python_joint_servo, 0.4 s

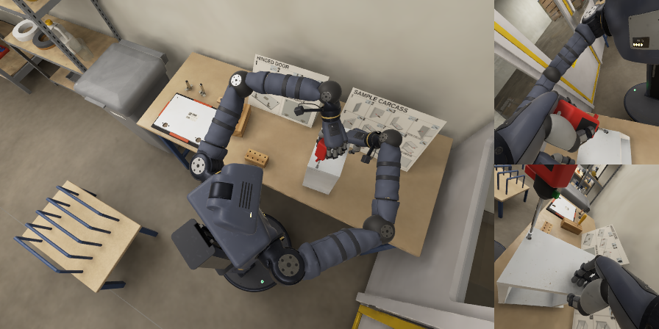R joints 82 21 -68 66 107 -82 -55, 588 -33 273, 1 3 -100, -14 99 3, 21, tips 15 29 124, 21 65 125, 4 65 125, -13 66 122, -28 68 109. L joints 118 23 -94 84 -38 77 127, 443 -14 432, 3 3 -100, 42 91 4, 30, tips 33 -25 123, 18 -74 126, 3 -66 124, -12 -62 121, -28 -83 110. Torso joints 726. Base. Camera 32 -226 1282, 17 38 -91, 78 -61 -11
right.servo_j([1.439, 0.364, -1.192, 1.147, 1.867, -1.424, -0.960])
right.gripper.move(0.021)
right.move_thumb(0.015, 0.029, 0.124)
right.move_index(0.021, 0.065, 0.125)
right.move_middle(0.004, 0.065, 0.125)
right.move_ring(-0.013, 0.066, 0.122)
right.move_little(-0.028, 0.068, 0.109)
left.servo_j([2.052, 0.393, -1.632, 1.474, -0.661, 1.349, 2.220])
left.gripper.move(0.030)
left.move_thumb(0.033, -0.025, 0.123)
left.move_index(0.018, -0.074, 0.126)
left.move_middle(0.003, -0.066, 0.124)
left.move_ring(-0.012, -0.062, 0.121)
left.move_little(-0.028, -0.083, 0.110)
torso.move(0.726)
base.move(0.000, 0.000, 0.000)

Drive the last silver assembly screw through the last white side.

right.servo_j([1.423, 0.351, -1.214, 1.128, 1.845, -1.419, -0.975])
right.gripper.move(0.029)
right.move_index(0.022, 0.080, 0.128)
left.servo_j([2.033, 0.388, -1.637, 1.462, -0.664, 1.358, 2.192])
left.gripper.move(0.015)
left.move_thumb(0.022, -0.069, 0.102)
left.move_index(0.020, -0.043, 0.115)
left.move_middle(0.004, -0.056, 0.120)
torso.move(0.725)
